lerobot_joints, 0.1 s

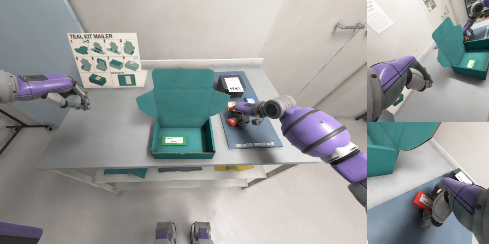R joints 45 49 -37 91 57 -50 -5, 516 -257 836, 0 0 -100, 88 47 0, 22, tips 16 21 107, 17 72 107, 6 45 63, -10 43 56. L joints 10 62 25 127 82 -71 -9, 401 299 1065, 14 -9 -99, -81 56 -17, 0, tips 14 -46 123, 21 -51 124, 5 -47 123, -10 -43 56. Torso joints 481. Base. Head 0 54. Camera 133 0 1362, 58 0 -81, 0 -100 0
{"right_j1.pos": 44.7, "right_j2.pos": 48.9, "right_j3.pos": -36.8, "right_j4.pos": 91.3, "right_j5.pos": 56.5, "right_j6.pos": -50.2, "right_j7.pos": -5.2, "right_grip.pos": 23, "right_thumb_x.pos": 16.4, "right_thumb_y.pos": 21.4, "right_thumb_z.pos": 106.7, "right_index_x.pos": 16.7, "right_index_y.pos": 71.5, "right_index_z.pos": 107.3, "right_middle_x.pos": 6.3, "right_middle_y.pos": 44.6, "right_middle_z.pos": 63.2, "right_ring_x.pos": -10.3, "right_ring_y.pos": 42.6, "right_ring_z.pos": 55.6, "left_j1.pos": 10.5, "left_j2.pos": 61.7, "left_j3.pos": 25.1, "left_j4.pos": 127.5, "left_j5.pos": 81.9, "left_j6.pos": -71.3, "left_j7.pos": -9.0, "left_grip.pos": 0, "left_thumb_x.pos": 14.5, "left_thumb_y.pos": -46.1, "left_thumb_z.pos": 123.2, "left_index_x.pos": 21.2, "left_index_y.pos": -51.3, "left_index_z.pos": 124.0, "left_middle_x.pos": 5.4, "left_middle_y.pos": -46.6, "left_middle_z.pos": 122.9, "left_ring_x.pos": -10.4, "left_ring_y.pos": -43.0, "left_ring_z.pos": 55.7, "t1.pos": 481.3, "forward.pos": 0.0, "left.pos": 0.0, "turn_left.pos": 0.0, "pan.pos": 0.0, "tilt.pos": 54.5}

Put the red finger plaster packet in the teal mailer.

{"right_j1.pos": 45.4, "right_j2.pos": 49.9, "right_j3.pos": -36.2, "right_j4.pos": 93.3, "right_j5.pos": 57.0, "right_j6.pos": -52.1, "right_j7.pos": -4.1, "right_grip.pos": 7, "right_thumb_x.pos": 17.0, "right_thumb_y.pos": 27.7, "right_thumb_z.pos": 105.0, "right_index_x.pos": 17.3, "right_index_y.pos": 65.3, "right_index_z.pos": 105.2, "right_middle_x.pos": 6.4, "right_middle_y.pos": 44.7, "right_middle_z.pos": 63.3, "right_ring_x.pos": -10.3, "right_ring_y.pos": 42.2, "right_ring_z.pos": 55.9, "left_j1.pos": 10.5, "left_j2.pos": 61.7, "left_j3.pos": 25.1, "left_j4.pos": 127.5, "left_j5.pos": 81.9, "left_j6.pos": -71.3, "left_j7.pos": -9.0, "left_grip.pos": 0, "left_thumb_x.pos": 21.1, "left_thumb_y.pos": -82.3, "left_thumb_z.pos": 100.5, "left_index_x.pos": 19.1, "left_index_y.pos": -34.7, "left_index_z.pos": 115.9, "left_middle_x.pos": 4.4, "left_middle_y.pos": -31.8, "left_middle_z.pos": 113.0, "left_ring_x.pos": -10.4, "left_ring_y.pos": -42.5, "left_ring_z.pos": 56.0, "t1.pos": 481.3, "forward.pos": 0.0, "left.pos": 0.0, "turn_left.pos": 0.0, "pan.pos": 0.2, "tilt.pos": 54.4}
